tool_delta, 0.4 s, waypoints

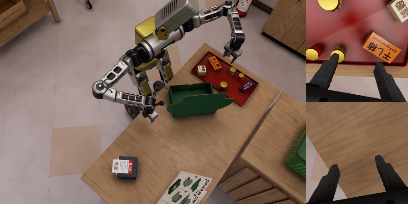R 49 1576 672, 0 100 0, 65 0 -76, 60. L 583 1467 1068, 0 100 0, -65 0 76, 60. Base. Camera 2448, 4 90 44, 100 -5 0

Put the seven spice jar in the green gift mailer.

R500500500 L446386589500500553508 B500500500
